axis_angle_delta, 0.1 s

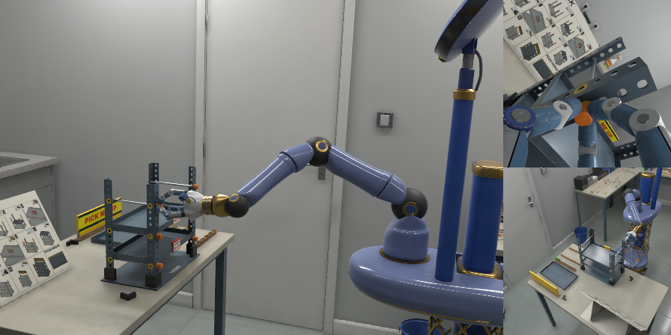R 793 283 279, 99 2 -11, 7 -87 49, 10, tips 0 -15 146, 8 4 145, -12 8 145. Base. Camera 11 1723 738, 31 -93 -20, -94 -33 3

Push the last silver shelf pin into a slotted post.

position: 0.4 0.0 0.0; gripper: 2.6; thumb: -0.1 2.9 -1.9; index: -2.7 -1.5 -2.2; middle: 3.3 -2.5 -3.4
base: 0.0 0.0 0.0
